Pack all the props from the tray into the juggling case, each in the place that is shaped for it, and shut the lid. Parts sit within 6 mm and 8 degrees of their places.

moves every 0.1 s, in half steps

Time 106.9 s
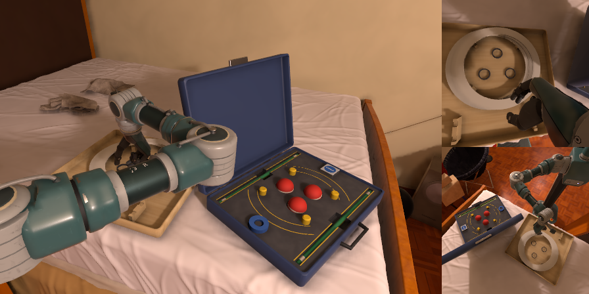C531 R430628434444582484566555550027t515525624i523568625m506568625r490540566l479539560e497573368

R438498573487538506500
R438498573487538506500
R438502573487538506500
R438506573487538506500
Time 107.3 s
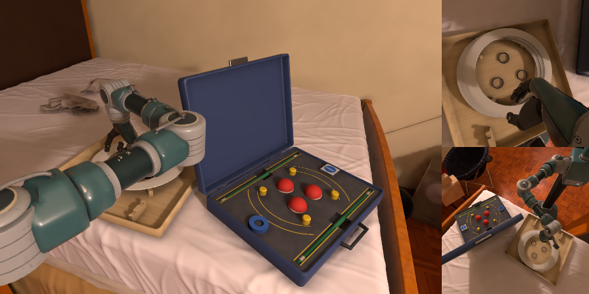C531 R417628450438578491574562526027t515525624i523568625m506568625r490540566l479539560e481574383

R441508570488536505500
R443512566490534506500
R452518555491530505500
R467526538494522502500
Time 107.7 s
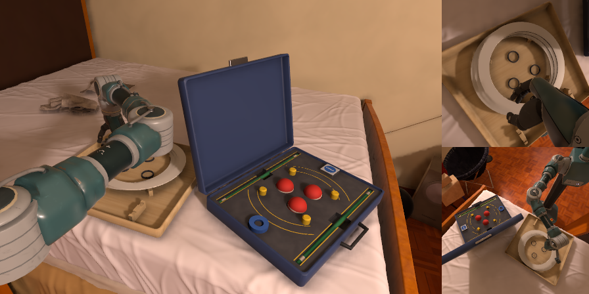C531 R406631464434575500575566502027t515525624i523568625m506568625r490540566l479539560e463576392

R481530521497512503500
R491528508500506500500e480508504
R497518503
hold
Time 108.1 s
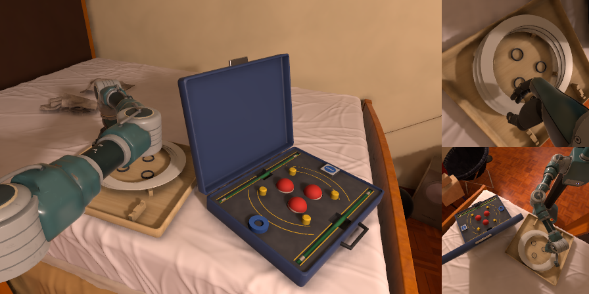C531 R404636468433574503574567497027t515525624i523568625m506568625r490540566l479539560e457578394

R497504497
hold
hold
hold
R500518497
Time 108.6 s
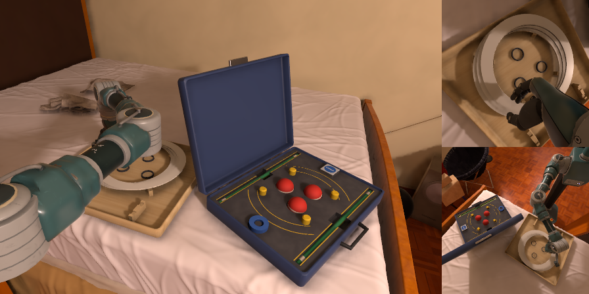C531 R403637468433574503574567497027t515525624i523568625m506568625r490540566l479539560e457578394

R500536497
R500548497
R499544498
R493538498
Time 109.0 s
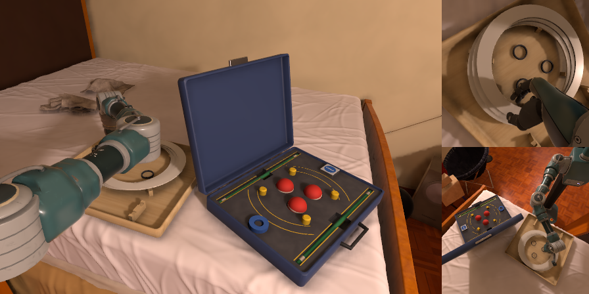C531 R404646467433575503574567497027t515525624i523568625m506568625r490540566l479539560e456583393

R489528499
R482514497
R479504497
R485498497
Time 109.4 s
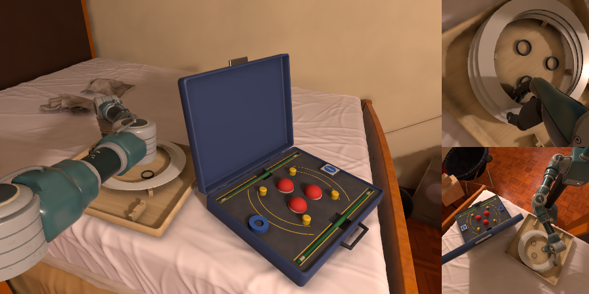C531 R400649467433574503574567497027t515525624i523568625m506568625r490540566l479539560e454585394

hold
hold
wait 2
Rt500505500i500496500m500495500
hold
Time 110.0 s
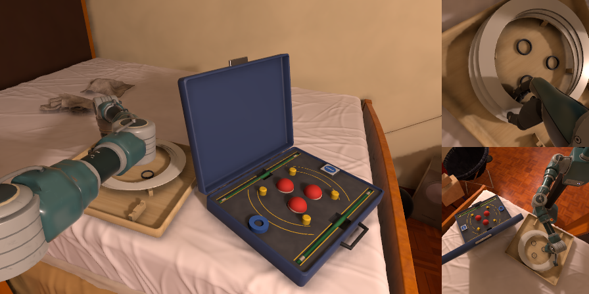C531 R400649467433575503574567497023t515528624i524566625m506565625r490540566l479539560e453585394

Rt500505500i500496500m500495500
Rt500504500i500496500m500495500
Rt500503500i500496500m500495500
Rt500504500i500496500m500495500
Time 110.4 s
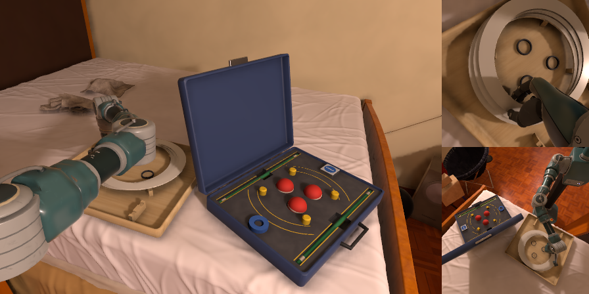C531 R400649467433575503574567497012t515533624i524561625m506559626r490540566l479539560e453585394

Rt500504500i500496500m500495500
Rt500504500i500501500m500500499
Rt500504498i500498499m500498498
Rt501509496i499495498m499495497r500500497l500500498
Rt501513496i499492498m499492497l501500497
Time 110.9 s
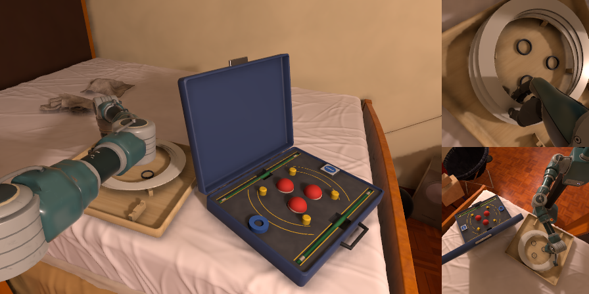C531 R400649467433574503574567497007t515536623i524559625m506558625r490540564l479539558e453585394

Rt501511497r500500497
Rr500500497l501501497
R497488497r500500497
R497468497r500500497l500500498
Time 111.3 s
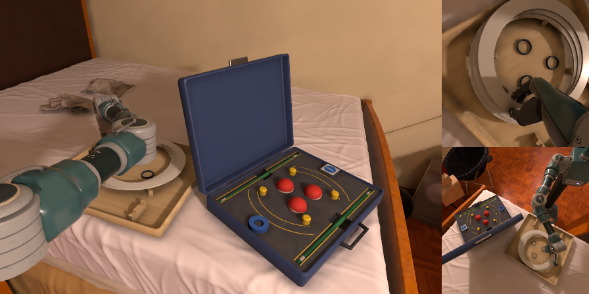C531 R400648467433574503574567497006t515537624i524559625m506557625r490540561l479540555e454585394

R495440488500498500500r500500497l500500498
R490420472499494498500e522458498
R482416447500490497500i498493497r500501498l500501498e535456495
R477428426499486496500e542464488
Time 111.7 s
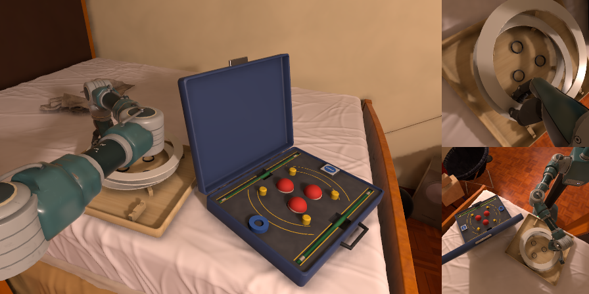C531 R398633460434575500575566500006t515537624i523559625m506557625r490540558l479540553e459577393

R478444409499486496500e547476484
R483452399499486496500i499494498r499501499l500501499e550478482
R487458391499488498500e552482478
R492460384497492500500e550484476
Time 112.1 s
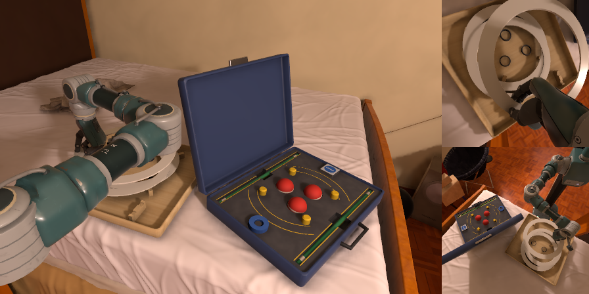C531 R395624440435576494575565507006t515537624i523559625m506557625r490541557l478541552e470573389

R499456386498496501500r500501499e553482474
R506462388498498501500e554484468
R517460392498500504500
R528458393498502504500
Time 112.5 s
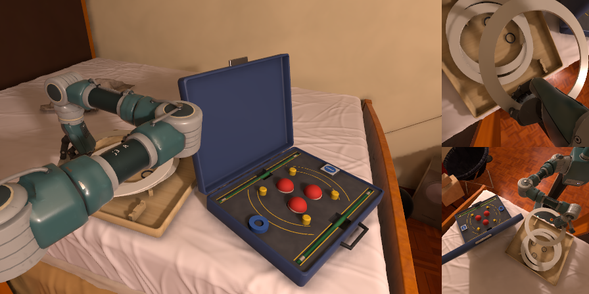C531 R397615417433574494574567507006t515537624i523559625m506557625r490542556l478541551e481569382

R541458396497506505500
R550458401498510507500
R561460407499512508500
R573460416498514510500
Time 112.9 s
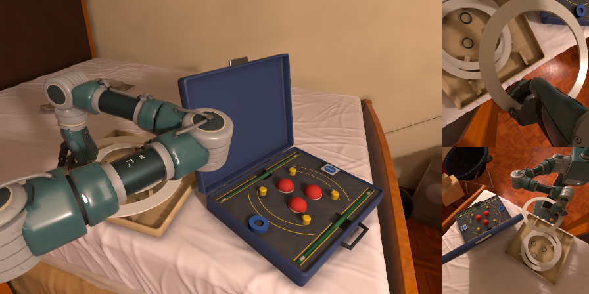C531 R408607398429570499570571502006t515537624i523559625m506557625r490542556l478541551e496567369

R583462425498516507500
R591464437498516501500
R594466447499514496500
R598466455499512493500
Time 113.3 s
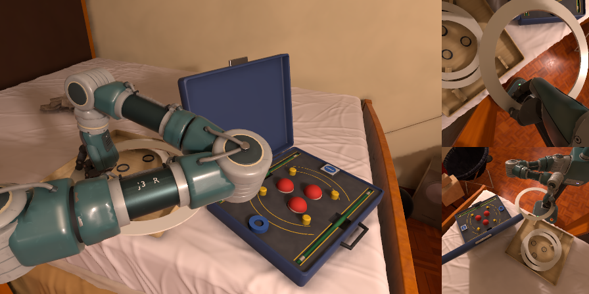C531 R427600386428569507569572494006t515537624i523559625m506557625r490542556l478541551e510566347

R603468464499512493500
R609472474499510493500
R613478486499506493500
R616484492499504493500
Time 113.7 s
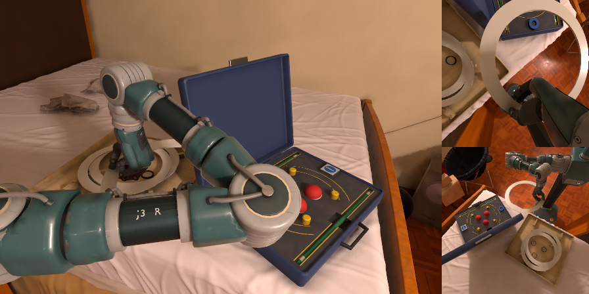C531 R449595381432572511571569490006t515537624i523559625m506557625r490542556l478541551e517567324

R615490498
R616496502499498496500
R617500509499494496500
R614506514501492494500
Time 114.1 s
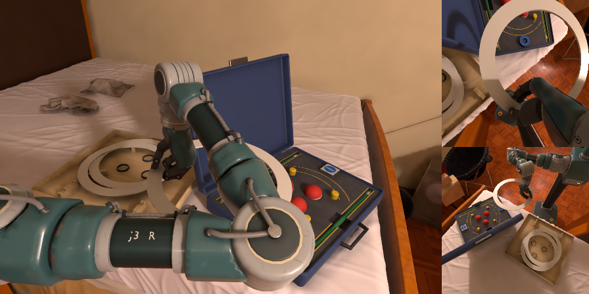C531 R473594382433573509573568491006t515537624i523559625m506557625r490542556l478541551e517569309

R613514520501488494500
R611522527500486497500
R611530530499482498500
R609534531502480499500
